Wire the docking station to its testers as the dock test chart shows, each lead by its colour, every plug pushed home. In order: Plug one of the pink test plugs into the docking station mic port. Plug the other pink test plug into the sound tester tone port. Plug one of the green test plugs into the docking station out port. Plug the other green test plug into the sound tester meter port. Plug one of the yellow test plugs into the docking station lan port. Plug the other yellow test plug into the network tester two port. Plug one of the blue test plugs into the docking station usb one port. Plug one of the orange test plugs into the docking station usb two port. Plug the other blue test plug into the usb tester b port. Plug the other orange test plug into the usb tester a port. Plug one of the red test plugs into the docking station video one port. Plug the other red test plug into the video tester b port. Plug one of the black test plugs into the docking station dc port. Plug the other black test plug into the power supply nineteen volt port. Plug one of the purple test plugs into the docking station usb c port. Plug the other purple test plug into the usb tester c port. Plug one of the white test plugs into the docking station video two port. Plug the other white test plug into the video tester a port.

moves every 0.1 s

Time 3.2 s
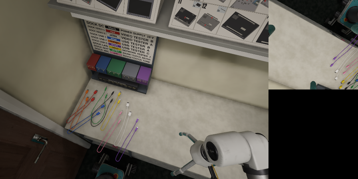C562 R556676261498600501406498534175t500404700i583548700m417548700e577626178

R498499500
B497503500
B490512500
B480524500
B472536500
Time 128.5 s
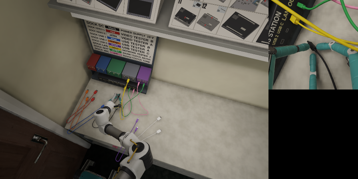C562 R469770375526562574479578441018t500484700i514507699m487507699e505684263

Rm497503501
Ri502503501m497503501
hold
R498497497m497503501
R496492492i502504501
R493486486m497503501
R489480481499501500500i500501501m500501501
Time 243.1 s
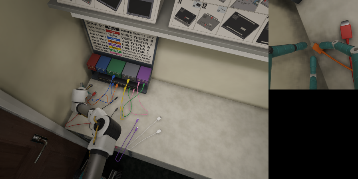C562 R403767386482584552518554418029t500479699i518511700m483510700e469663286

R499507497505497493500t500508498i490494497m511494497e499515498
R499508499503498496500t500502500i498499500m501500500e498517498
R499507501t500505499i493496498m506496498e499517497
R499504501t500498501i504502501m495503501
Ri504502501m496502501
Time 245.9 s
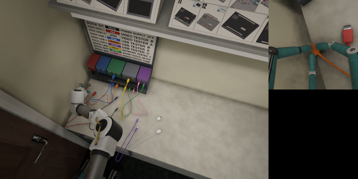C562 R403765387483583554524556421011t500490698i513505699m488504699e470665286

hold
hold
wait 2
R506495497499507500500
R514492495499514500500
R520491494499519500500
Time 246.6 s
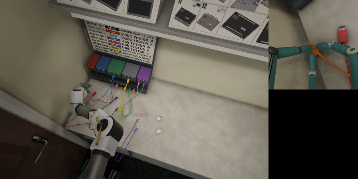C562 R406763386488583554516556419011t500490698i513505699m488504699e471664285

R523494493499520500500
R523498493498521500500
R522501492498521500500
R519504492498519499500
R516506493499516499500
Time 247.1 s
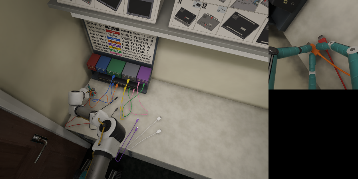C562 R417763382505584553491554416011t500490698i513505699m488504699e474665285

R510508494499511499500
R506508496
R502507497
R500506499
R499504499
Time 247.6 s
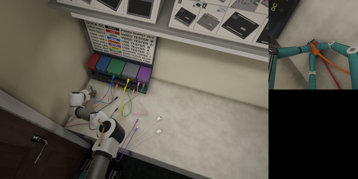C562 R420767381509585552485553417011t500490698i513505699m488504699e473668284

hold
hold
hold
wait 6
R498500499t500497500i496500499m504501499
Rt500492501i502503500m498504500
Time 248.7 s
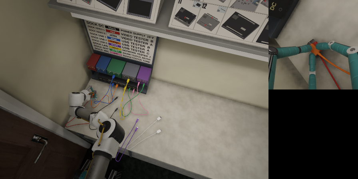C562 R420768381509585552485553417013t500488698i513506699m488505699e473668284

R498499498501500500500t500487502i507506501m493507501
R498498494507501499500i507506501m492506501
R498497490512502498500t500494501
R497498490512502498500t500498500
hold
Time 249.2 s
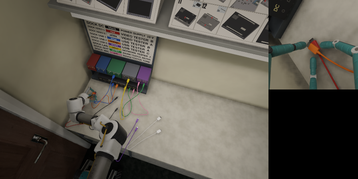C562 R420767379512578561485563423035t500476700i520512700m480512700e475671283

hold
hold
R499499499
R499499498501499500500t500503500i497498500m503498500
R499501495507497499500t500505500i495497500m505497500
R499503491513494498500t500505500
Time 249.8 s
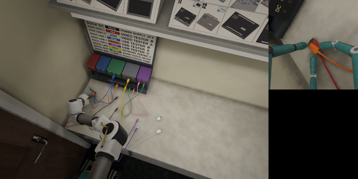C562 R419766379511576564486565425029t500479700i518510700m482510700e476672282

R500506489516493497500t500501500i499499500m501499500e514518490
R500506490516493498500t500508497i490494496m510494496
R498507494511495499500t500502500i498499500m502499500
R498507498t500505499i493496498m507496498e504517492
Rt500498502i504502502m496502502e501512495
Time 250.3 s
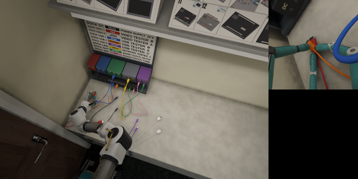C562 R419768377507563578493578438015t500485699i511507698m489506698e481680279

Rm497502501
Rt500498501
hold
R499499499
Rt500503500i498499500m502499501
Rt500505500i496498500m504498500
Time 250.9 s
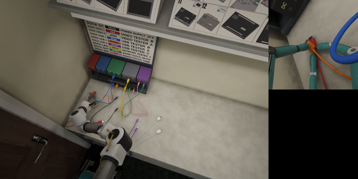C562 R419769377507562578494578438018t500485700i514508700m487507699e481681278

R499500499t500505500i496498500m504498500
Rt500505500i496498500m505498500
Rt500505500i496498500m504498500
Rt500501500i496497500m505498500
Ri495497500m505497500
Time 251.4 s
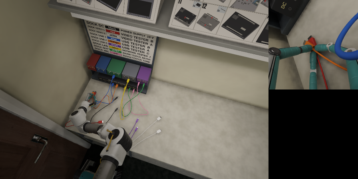C562 R419769377507562578494578438005t500491700i508505700m493504700e481681278

Ri495497500m505497500
Ri494496499m506497499
R498497499i493496499m501500499
R498494499i493496499
R498490500t500502499i496498498m504499498
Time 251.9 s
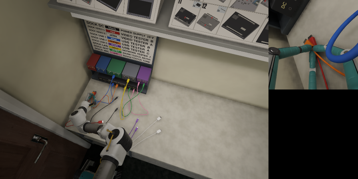C562 R419769377507562578494578438003t500490700i505503701m493502701e481681278

R499488500t500506498i492495496m511496497
R499487499m511496496
R499486497
R497487489501502499500
R493488478502504499500
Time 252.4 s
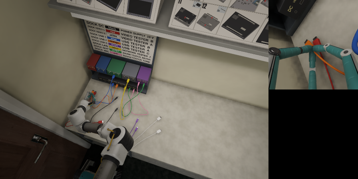C562 R419764376508562578493579438000t500492699i505502700m495501700e483678278

R488490466503506499500m509497497
R486487459503507499500
R492479457503508499500
R502468459503508499500e510493498
R516457467503508499500e520483497
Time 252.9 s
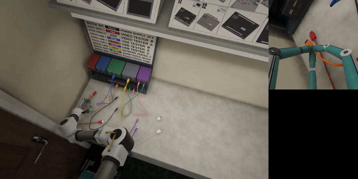C562 R416756359516559579488581443000t500492699i504502700m495501700e484679277

R526450477503507499500e526476496
R532447486503507499500e530472494
R534448495503506499500
R536454509503505499500
R537464525
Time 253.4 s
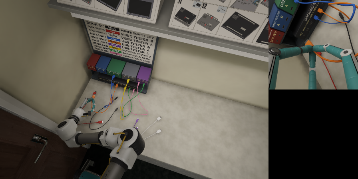C562 R431735354524555580484584448000t500492699i504502700m495501700e496668275

R535478540501502499500
R533489549501501499500
R531497554
R529498557e500494501
R524501553501500500500e495496504
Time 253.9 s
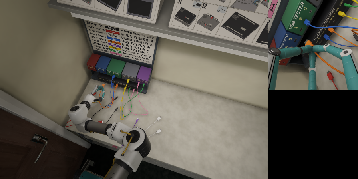C562 R446729375526554580484584449000t500492699i504502700m495501700e500662273

R517503546
R509506534
R503507526
R500507518
R500505513
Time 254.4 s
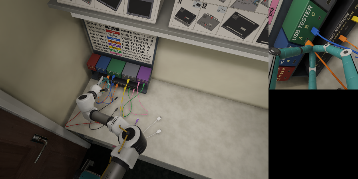C562 R451732390526553581483585449000t500492699i504502700m495501700e496663276

R501502507
hold
hold
hold
hold
